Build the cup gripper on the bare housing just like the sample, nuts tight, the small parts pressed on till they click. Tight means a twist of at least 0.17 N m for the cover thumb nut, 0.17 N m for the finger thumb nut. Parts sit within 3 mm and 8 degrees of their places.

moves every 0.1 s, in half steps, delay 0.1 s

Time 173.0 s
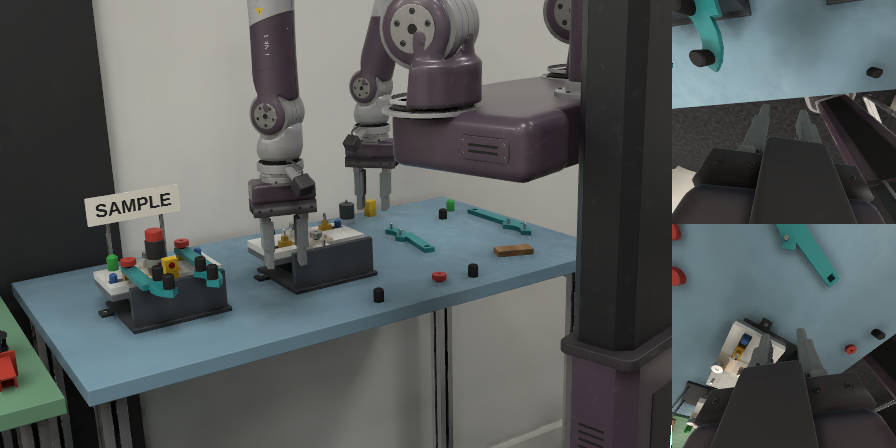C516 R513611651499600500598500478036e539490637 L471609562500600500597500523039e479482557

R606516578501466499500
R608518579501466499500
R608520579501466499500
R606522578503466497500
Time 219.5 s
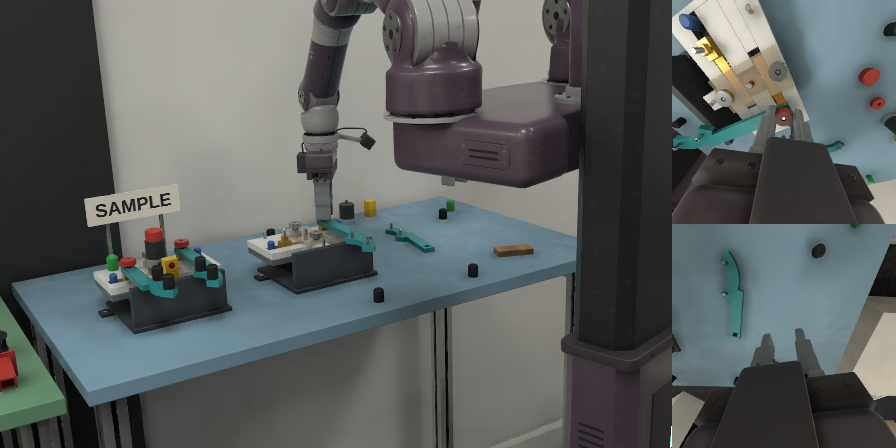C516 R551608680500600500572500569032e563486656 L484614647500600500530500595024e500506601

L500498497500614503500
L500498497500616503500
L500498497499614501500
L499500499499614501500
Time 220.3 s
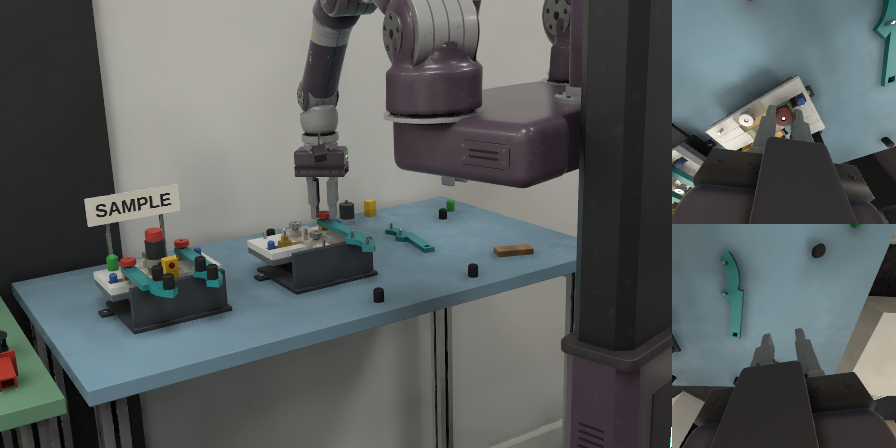C516 R551608680500600500572500569032e563486656 L484614647500600500595500470024e500506601

L500500497500616503500
L500500497501614501500
L500500497499614501500
L499500499499614501500
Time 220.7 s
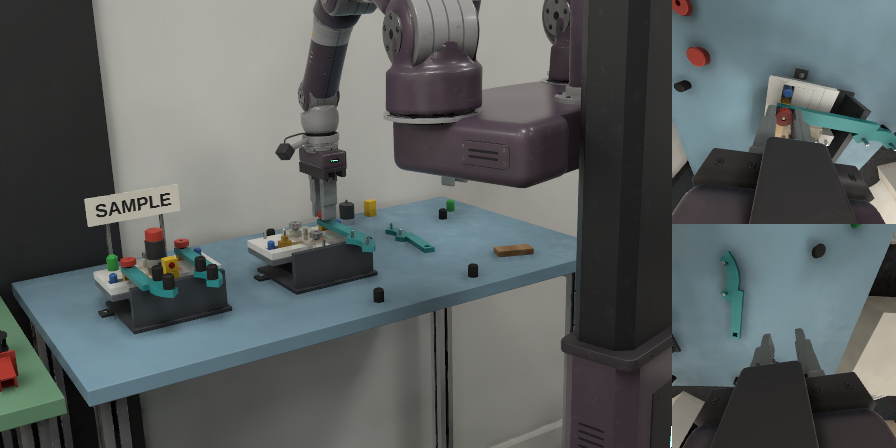C516 R551608680500600500572500569032e563486656 L484614647500600500532500405024e500506601

L500500497500614503500
L500500497501614501500
L500500497501612501500
L500500497500614500500
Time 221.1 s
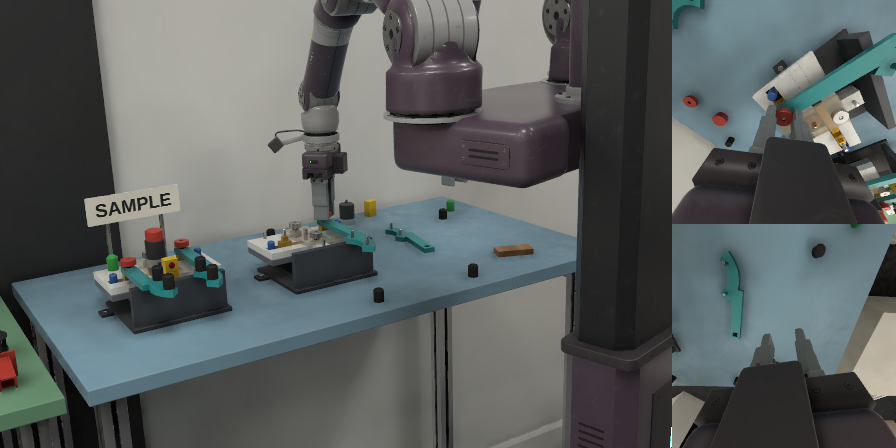C516 R551608680500600500572500569032e563486656 L484614647500600500461500408024e500506601

L500500497500590500500
L500500497500544500500
hold
hold
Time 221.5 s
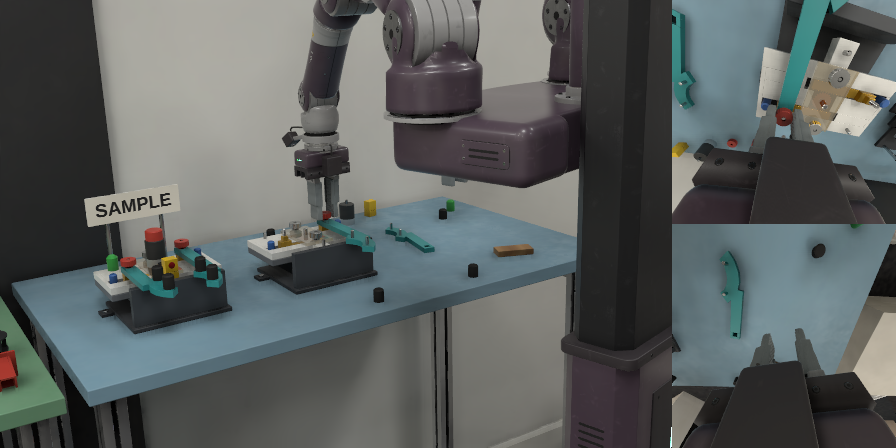C516 R551608680500600500572500569032e563486656 L484614647500600500415500447024e500506601

L500500497500500500515
L500500497500500500509
hold
hold
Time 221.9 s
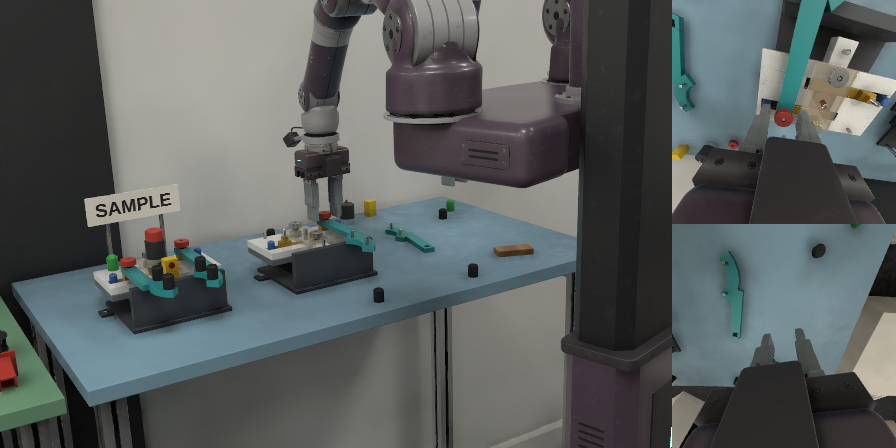C516 R551608680500600500572500569032e563486656 L484615647500600500415500448033e500506601

L500496497501492499500
L500496497501454499500
L500498497500416500500
L500500497500394500500
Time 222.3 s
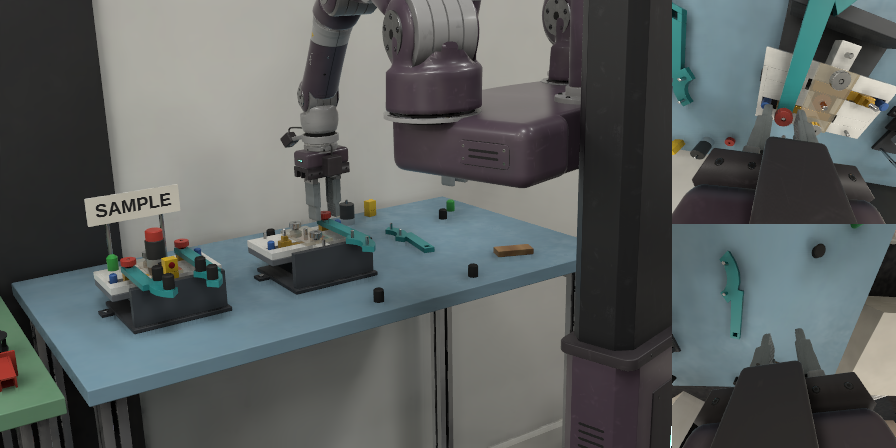C516 R551608680500600500572500569032e563486656 L484614647500600500428500431033e500506601

L500498497501390499500
L500498497501392499500
L500498497501392499500
L500498497500392500500
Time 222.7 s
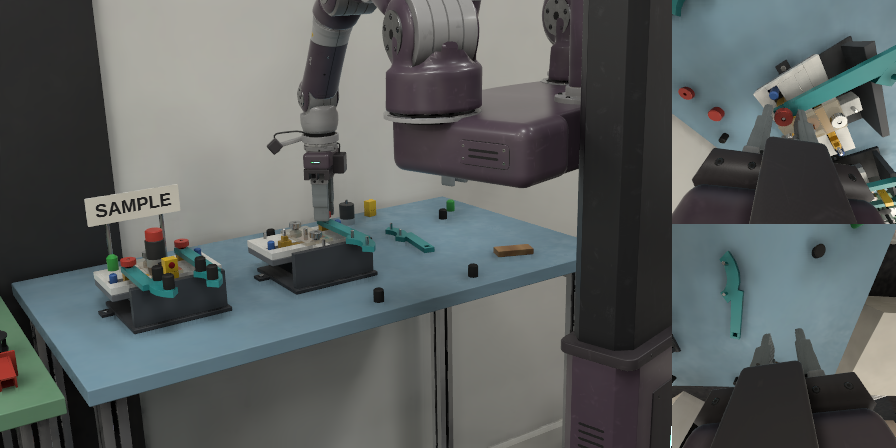C516 R551608680500600500572500569032e563486656 L484614647500600500499500400033e500506601

L500498497500392500500
L500498497501392499500
L500500497501392499500
L500498497500392497500
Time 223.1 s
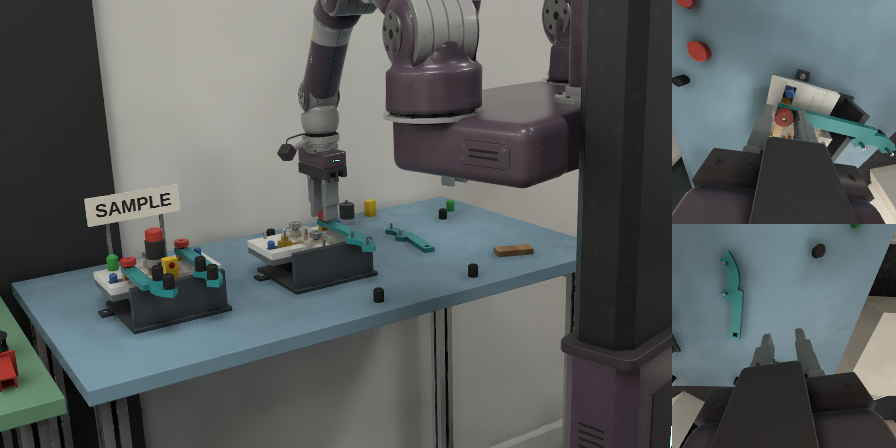C516 R551608680500600500572500569032e563486656 L484614647500600501571501429033e500506601

L500498497500390497500
L500498497501392499500
L501500496500394500500
L501498496501392499500
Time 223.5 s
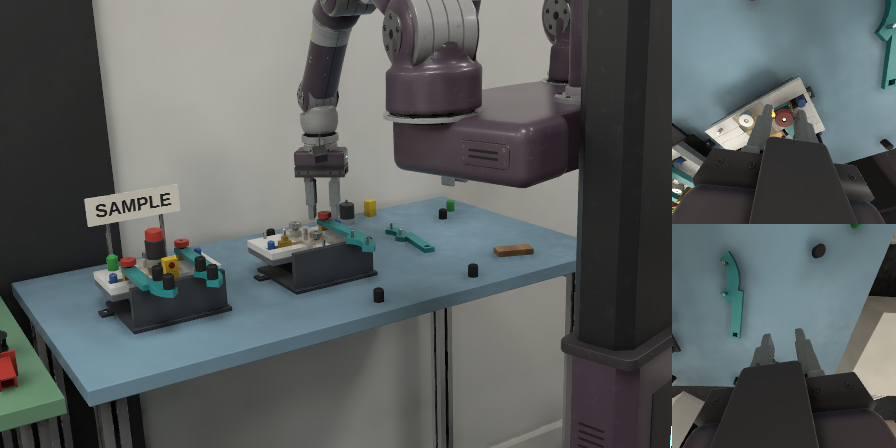C516 R551608680500600500572500569032e563486656 L484615647500600500600500492033e500506601

L500498497501390499500
L500498497501390499500
L500498497500400497500
L500498497501436499500
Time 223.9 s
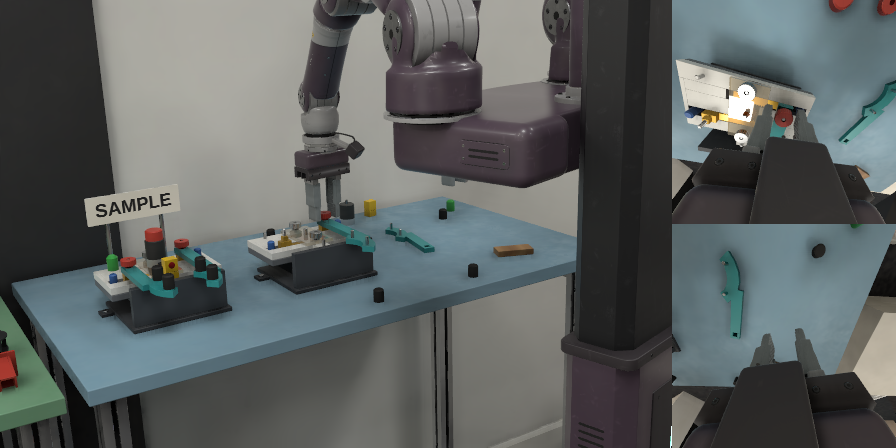C516 R551608680500600500572500569032e563486656 L484615647500600500569500572033e500506601

hold
L500498497500496500500
L500498497
hold
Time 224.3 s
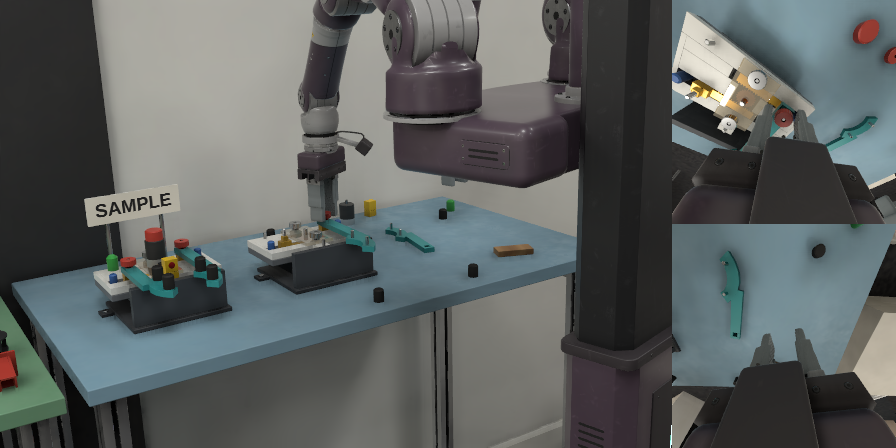C516 R551608680500600500572500569032e563486656 L484615647500600500554500584033e500506601

L500500497500502500467
hold
hold
hold
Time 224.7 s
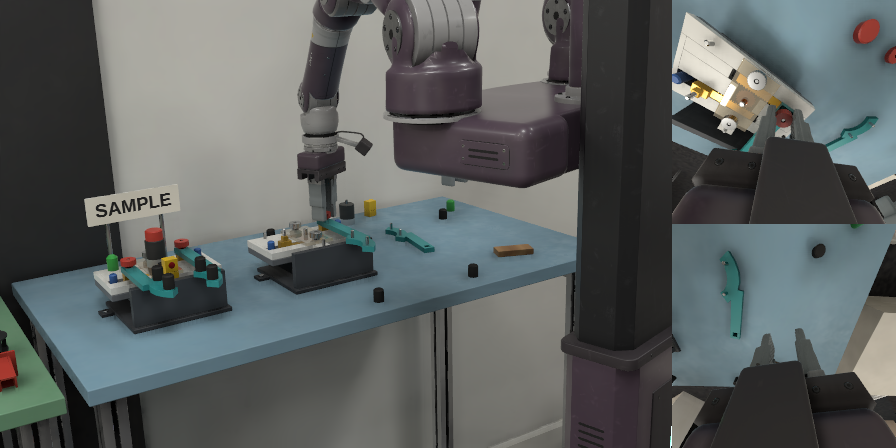C516 R551608680500600500572500569032e563486656 L484615647500600500554500584023e500506601

L501498496500506500500
L501498496500542500500
L500498497500580500500
L500498497500600500500
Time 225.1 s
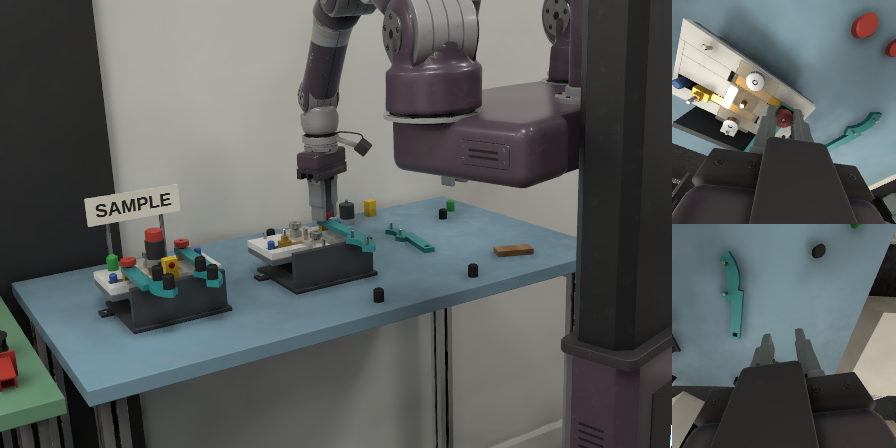C516 R551608680500600500572500569032e563486656 L484615647500600500564500576023e500506601

L500498497500604503500
L500498497500604503500
L500498497499604501500
L500498497499604501500
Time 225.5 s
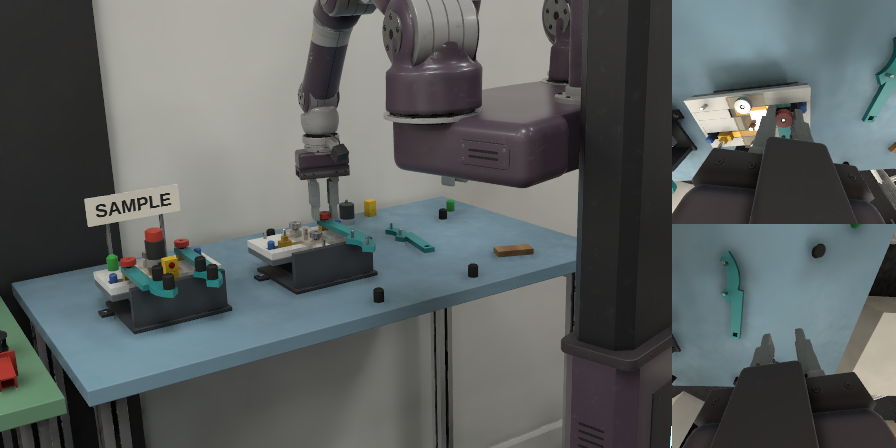C516 R551608680500600500572500569032e563486656 L484615647500600500599500513023e500506601

L500498497501604501500
L500498497501604501500
L499498496500602503500
L500498497500590503500
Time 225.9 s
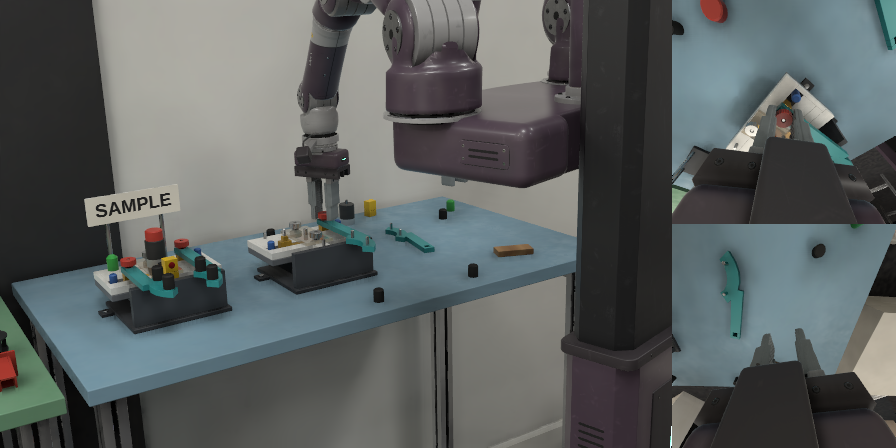C516 R551608680500600500572500569032e563486656 L484615647501600500575499434023e499506601

L500498497501576501500
L500498497501568501500
L499498499501564501500
L499498499501540501500
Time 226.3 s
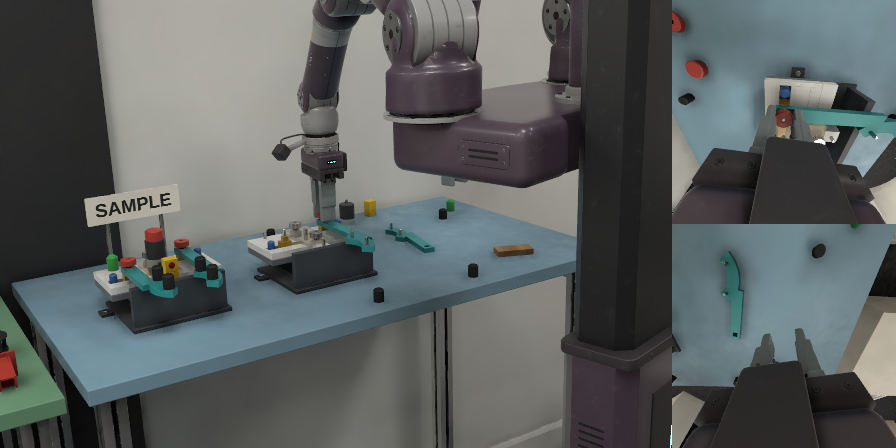C516 R551608680500600500572500569032e563486656 L484615647500600500534500406023e500506601

hold
hold
hold
L500498500500510500500
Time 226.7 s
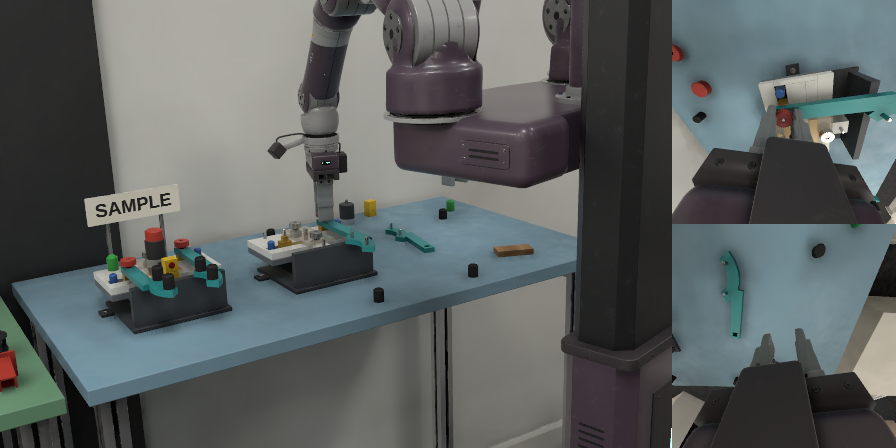C516 R551608680500600500572500569032e563486656 L484615647500600500517500401023e499506601

L500498500500522500500
L500498500501542501500
L500496500501556501500
L500496500501564501500
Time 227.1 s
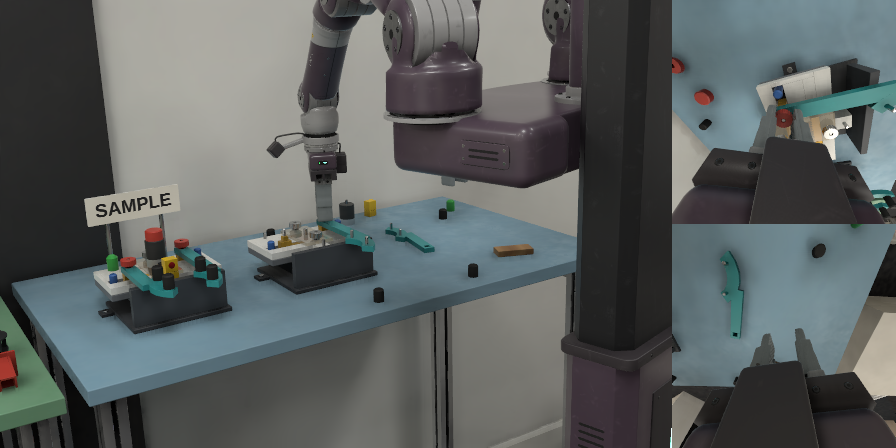C516 R551608680500600500572500569032e563486656 L484615647500600500502500400023e500506601

L499496501501562501500
L499496501501542501500
hold
hold
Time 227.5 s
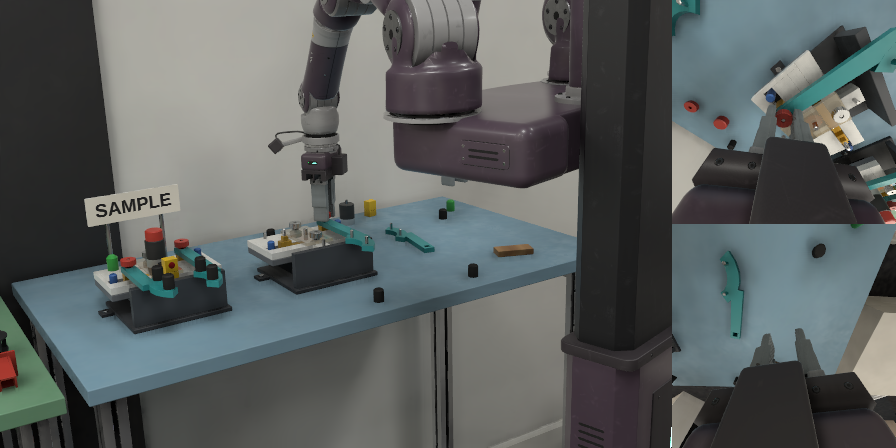C516 R551608680500600500572500569032e563486656 L484615647500600500464499407023e500506601

hold
L500498497500500500500
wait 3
R491488483500498500500 L500498500501502499515
R482480462500496500500 L500496500503502500509
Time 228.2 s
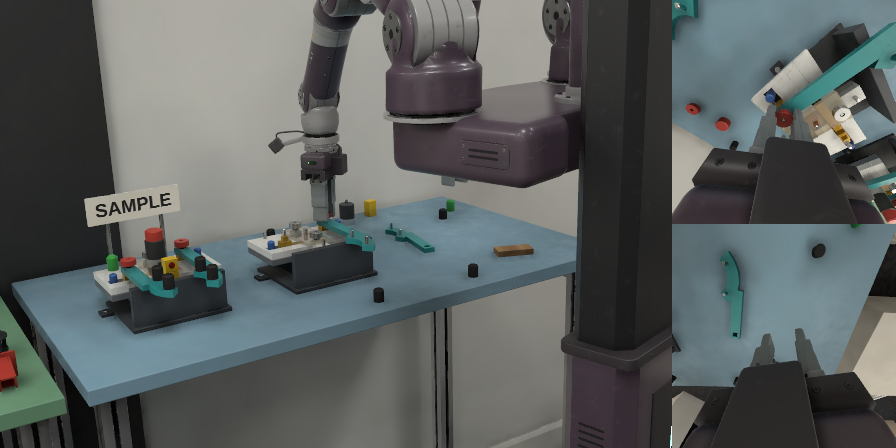C516 R551608679500600500572500569032e563486656 L484615647500600499463499407023e500506601

R470486431500492500500
R462498403500488500500 L500494497
R464512383500486500500 L499478493500496500500
R474522373499486501500 L499460484500488500500
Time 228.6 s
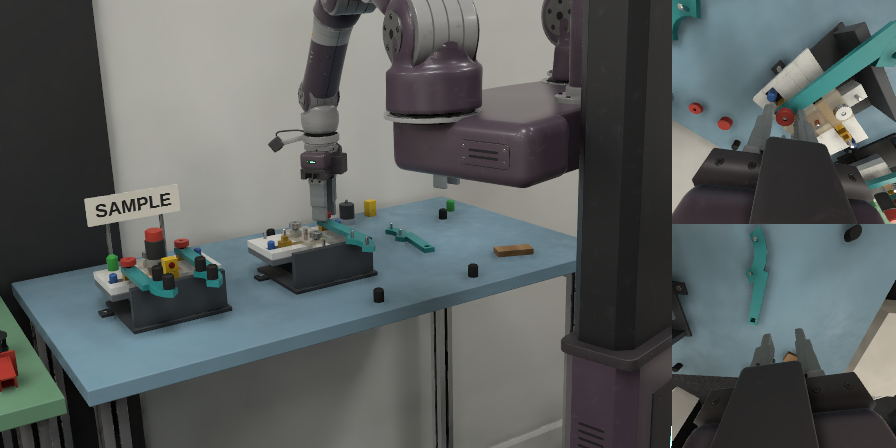C516 R544606664501600500568499574032e557482649 L484614647500600500462500407032e500506601

R487532369499484501500 L494454460501462499500
R500536370499484501500 L489462438500436497500
R512540374500484500500 L486472424499418499500
R520544378500486500500 L484480417499412499500
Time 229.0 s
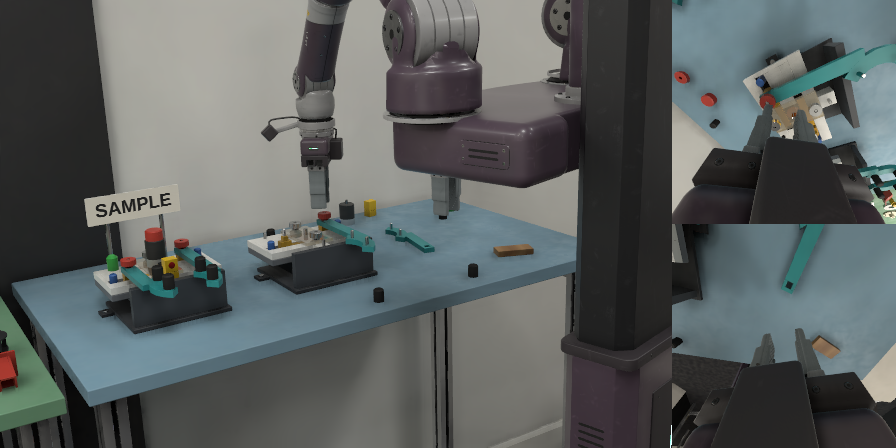C516 R542613638500600500559500581032e546485638 L482606638500600501495501400032e499496597

R531550387499488501500 L484484414499408499500
R535552402497488503500 L484488414499408499500
R531546432 L484492414499408499500
R523536460499496501500 L484494414499408499500
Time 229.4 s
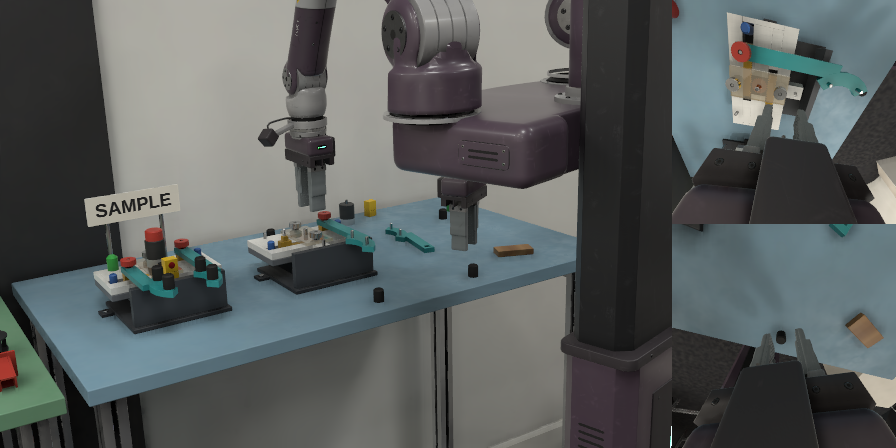C516 R549624615500600501551499586032e533500622 L478603618500600501564501423032e495485586

R511520483 L484496417499408499500
L484498417499408499500
R503500497 L486500415499408499500
L486502412499408499500
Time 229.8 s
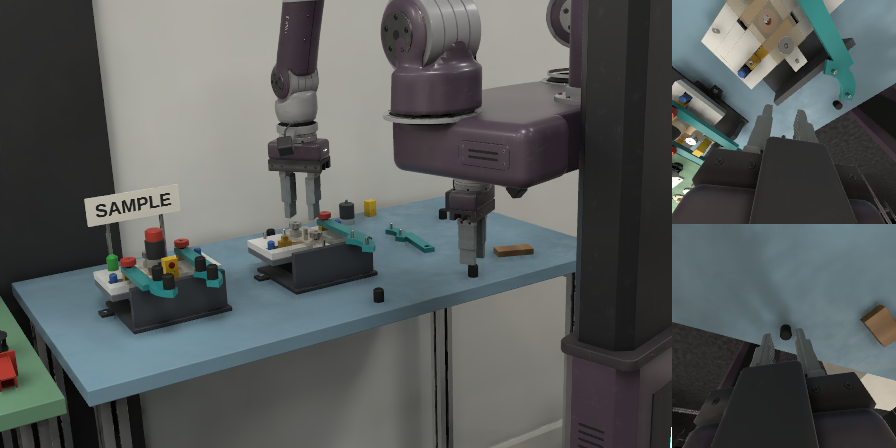C516 R550627613500600500551500586032e532503620 L475602601500600501598500479032e491480578

L484504414499408499500
L484508414499408499500
L486514418499412499500
L487518428500422500500
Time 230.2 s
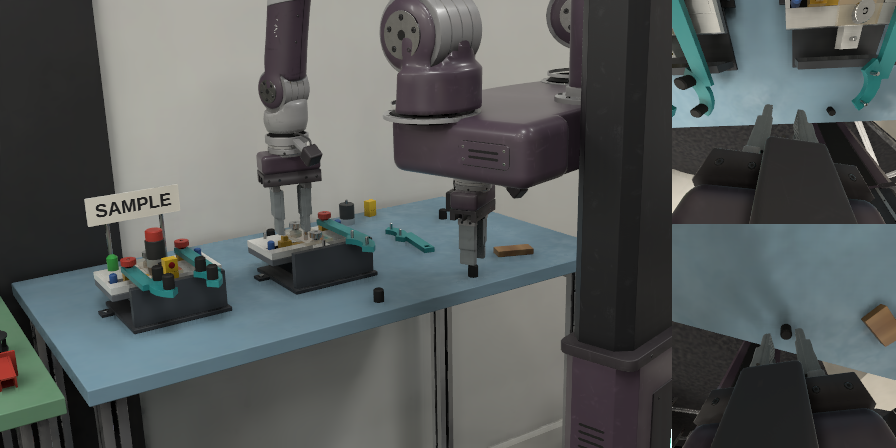C516 R550627613500600500551500586032e532503620 L472604584500600501590499543032e485479570

L491522446499442501500
L496522465497464500500
L499516482499482499500
hold
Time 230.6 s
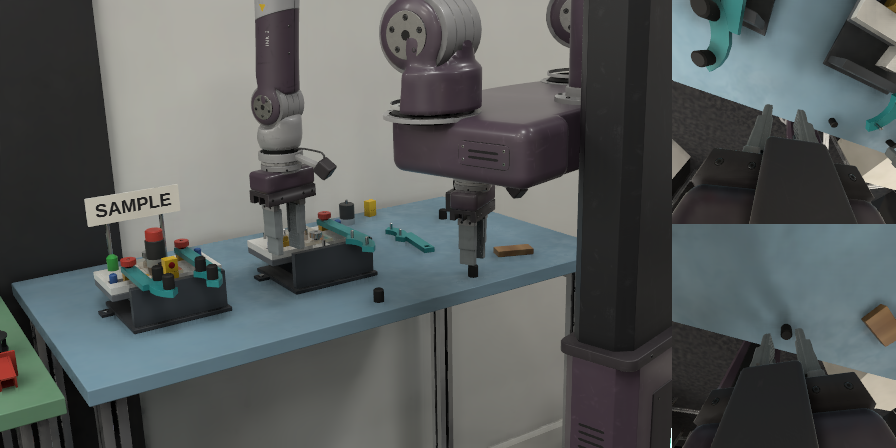C516 R550627613500600500551500586032e532503620 L470608576500600500574499568032e481481567

hold
hold
hold
hold
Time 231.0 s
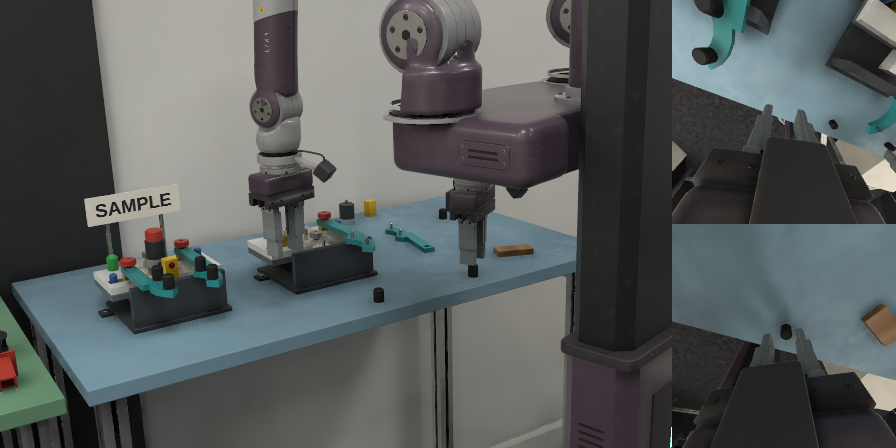C516 R550627613500600500551500586032e532503620 L470608576500600500573499569032e480482567

R501500501 L504500501
hold
hold
hold
R504514501500498500500
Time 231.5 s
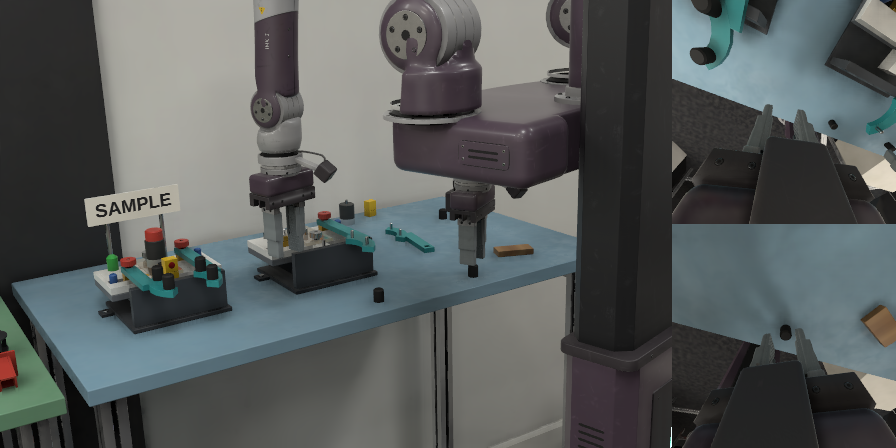C516 R550627613500600500551500586032e532503621 L470609576500600500573499569032e480482567

R506528503
R504528501
R503518500
hold
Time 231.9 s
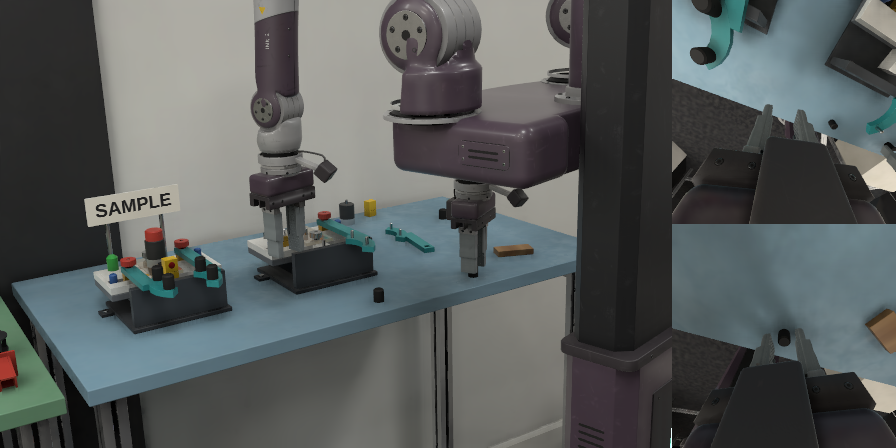C516 R551632614500600500550500587032e532509622 L470609576500600500573499569032e480482567

R503502500500500500468
hold
hold
R501498499
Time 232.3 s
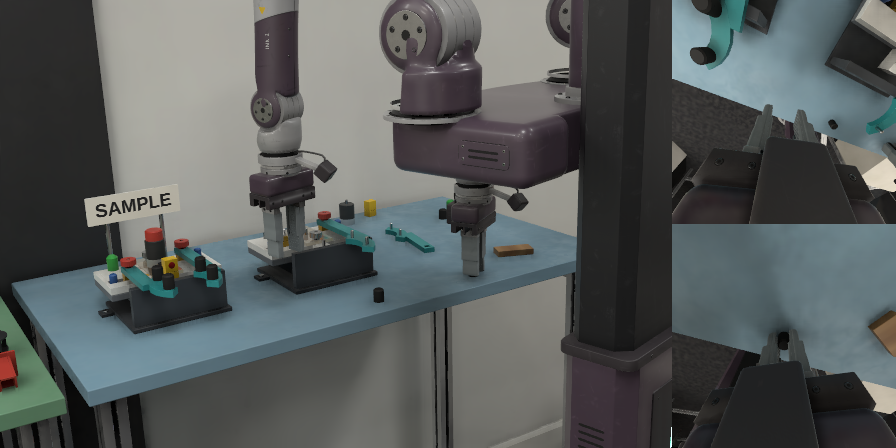C516 R551633614500600500550500587016e532509622 L470609576500600501573499569032e480482567

R501494499
R494480497
R482460499500498500500
R451444502500492500500
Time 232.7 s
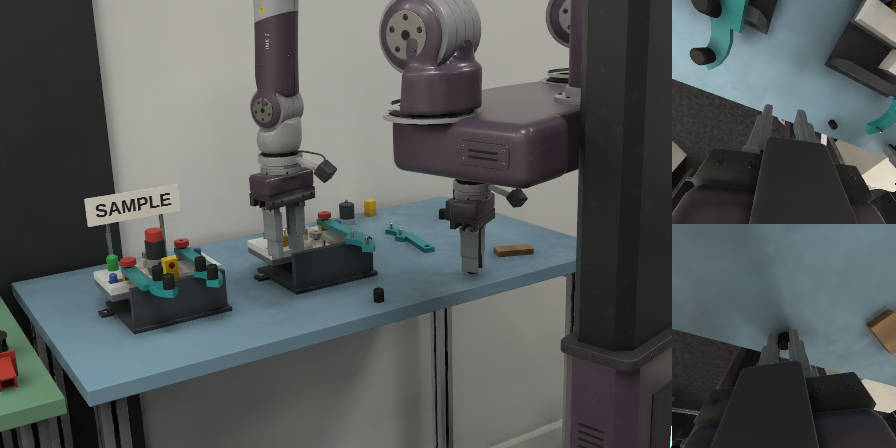C516 R550630614500600500550500587017e532508622 L470609576500600500573499569032e480482567

R422436502500488500500
R395434500500486500500
R381436500499484499500
R377442502500482500500
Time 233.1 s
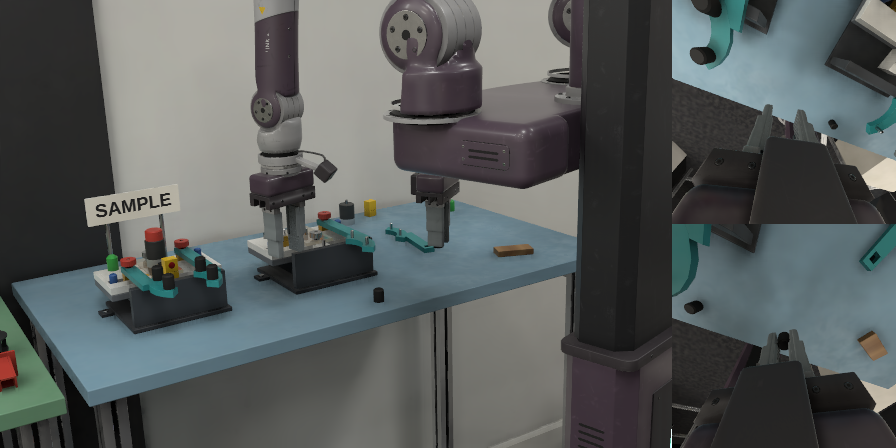C516 R532617614500600500542500591017e531492615 L470609576500600500573499569032e480482567

R376446503500482500500
R383458502500484500500
R394470502499484501500
R421490500500488503500
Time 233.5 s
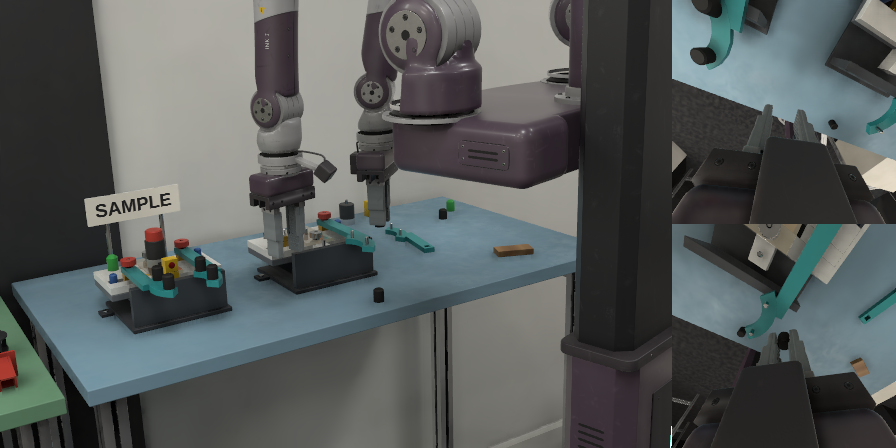C516 R504607614501600500529500596017e528485610 L470609576500600501573499569032e480482567

R452506500500492503500
R480508500
R497502500
hold
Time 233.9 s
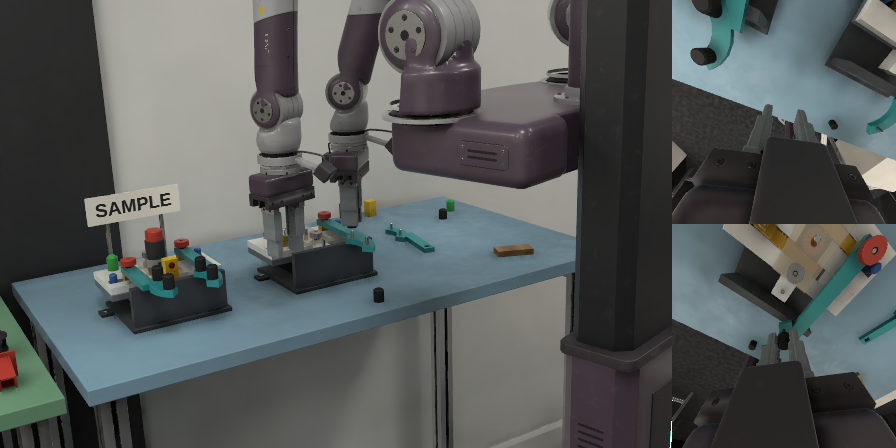C516 R497608614500600500525500597017e526488610 L470609576500600501573499569032e480482567

hold
hold
hold
R500502500
R500506500
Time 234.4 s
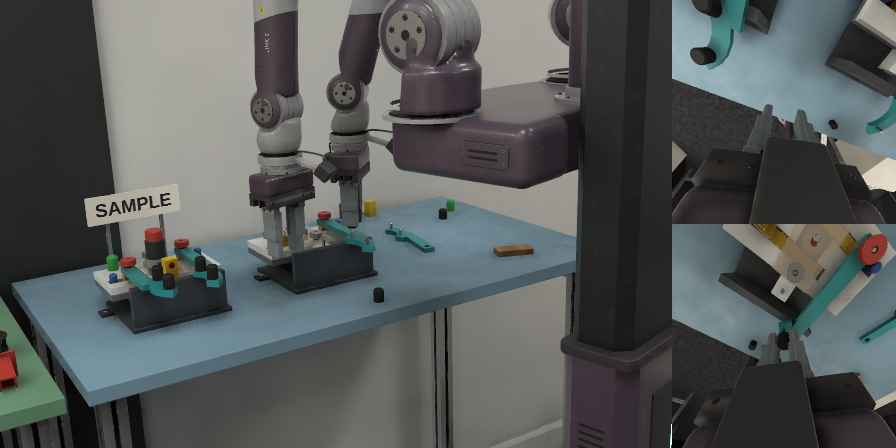C516 R497608614500600500526500597017e526488610 L470609576500600501573499569032e480482567

R503508500
R503510500
R503510500
R503510500
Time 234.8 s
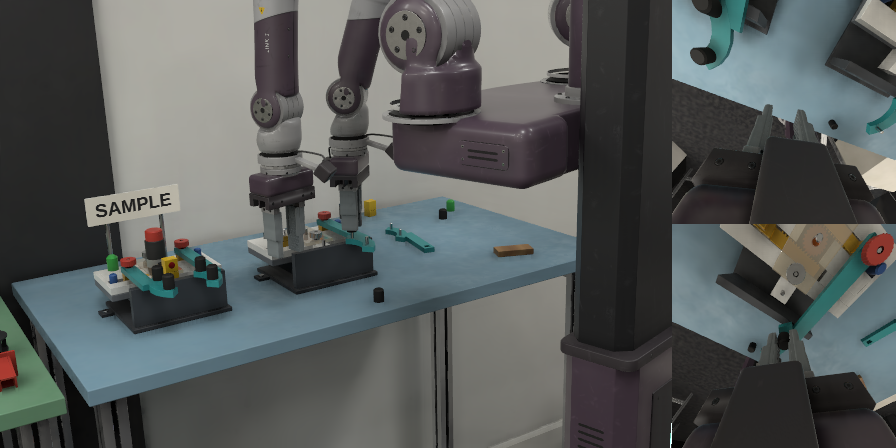C516 R497610614500600500526500597017e525489610 L470609576500600501573499569032e480482567

R503508500
R501508499
R501508499
R503508500
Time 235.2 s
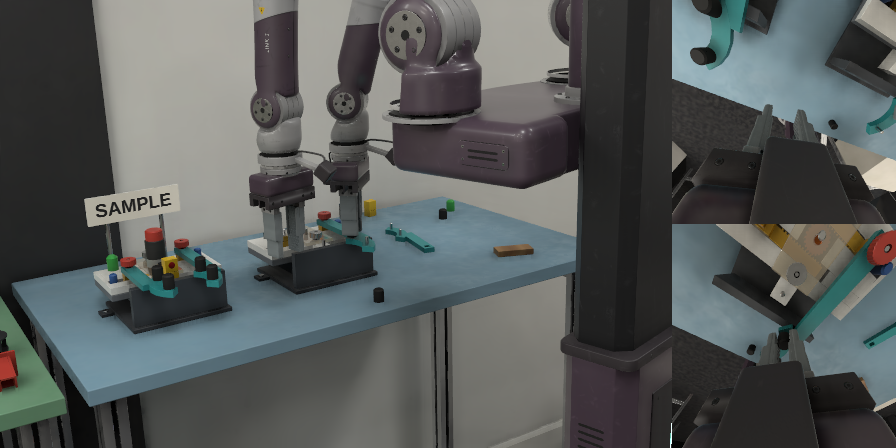C516 R497613614500600500526500597017e524492610 L470609576500600501573499569032e480482567

R503510500
R503512500
R501498501
hold
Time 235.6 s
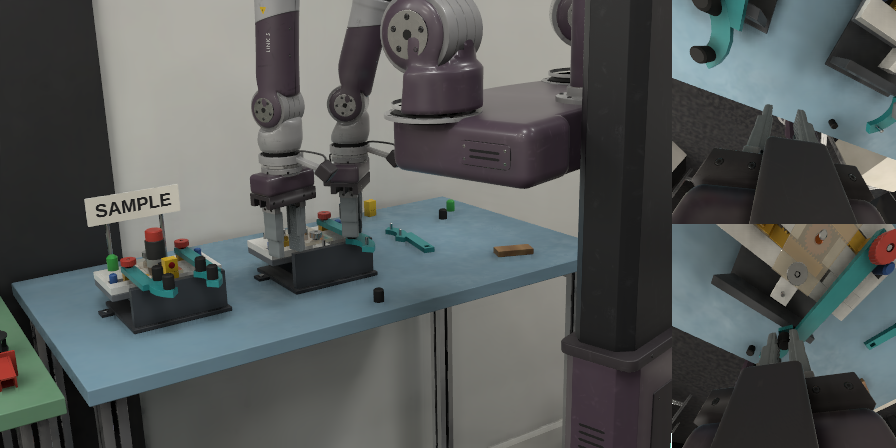C516 R497613614500600500525500597017e524492610 L470609576500600501573499569032e480483567

hold
hold
hold
hold
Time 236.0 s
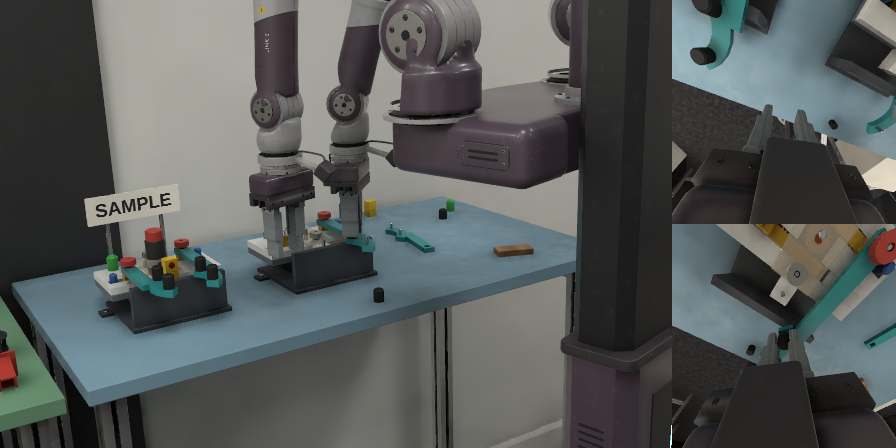C516 R497613614500600500526500597017e524492610 L470609576500600501573499569032e480482567

R503500500
hold
R504498501
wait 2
R504500501501500499515
R503500500501500499509
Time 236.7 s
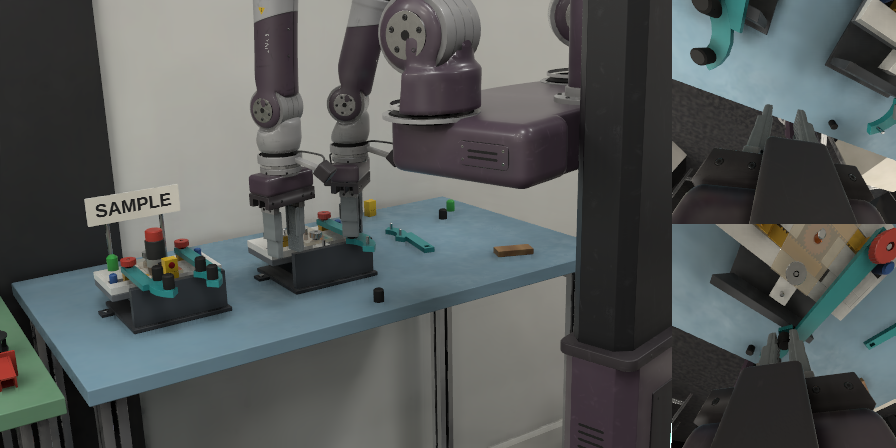C516 R497613615500600500525500597019e524492610 L470609576500600501573499569032e480482567

R503498500
hold
R503494500
R501474499
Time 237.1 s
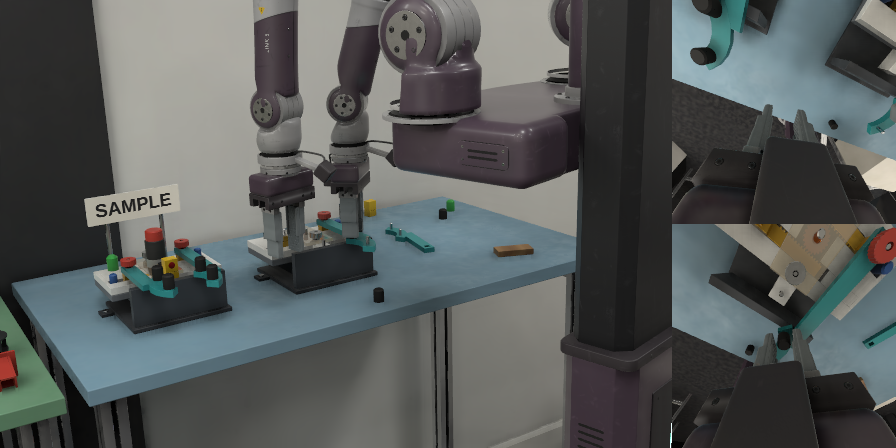C516 R497613615501600500525500597026e524492610 L470609576500600501573499569032e480482567

R501450499
R501440499
R501446499
R501468499500500500500
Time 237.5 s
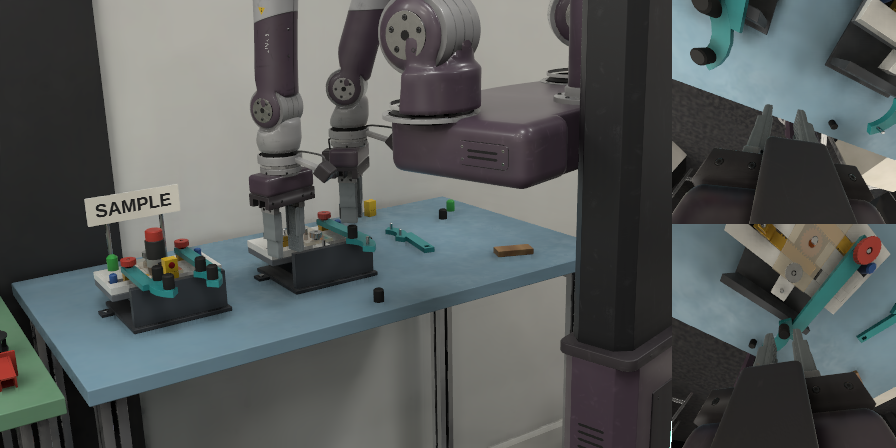C516 R497605615500600500526500597026e528485609 L470609576501600500573499569032e480482567

hold
hold
hold
B500500501
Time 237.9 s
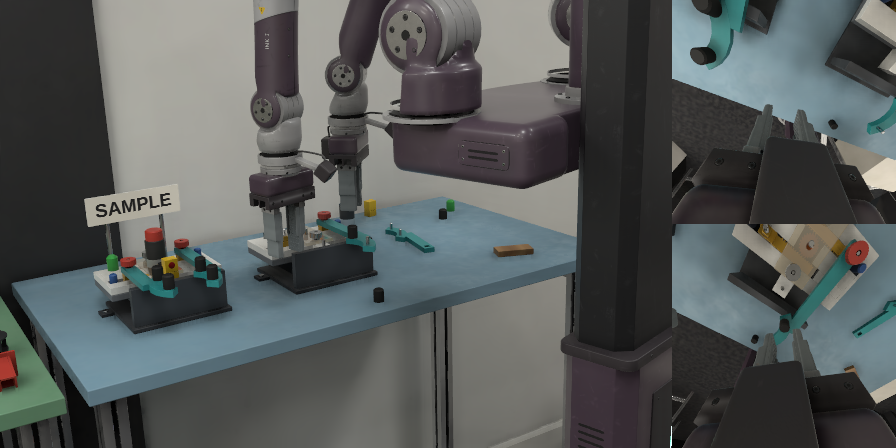C516 R497601614500600500526500597026e529482609 L470609576501600500573499569032e480482567

B502499508
B505498522
B508496538
B511495552
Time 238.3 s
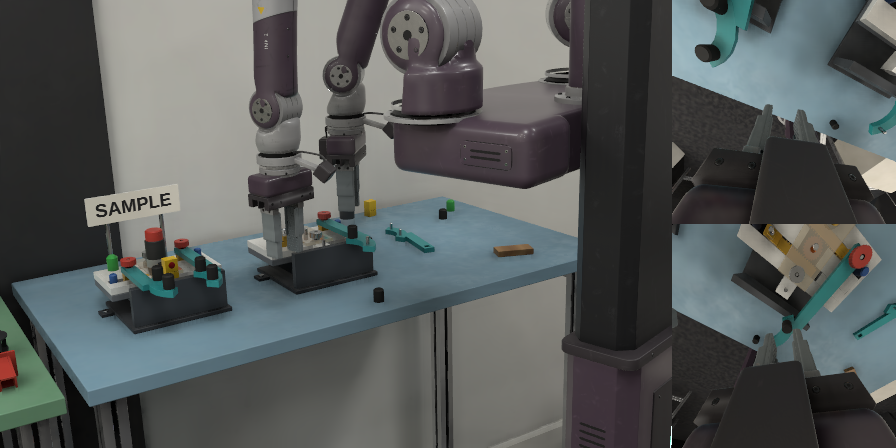C516 R494601612500600500521500598026e525482608 L469608573500600501570499572032e479482564

B514494562
B516493570
B516493573
B515493571
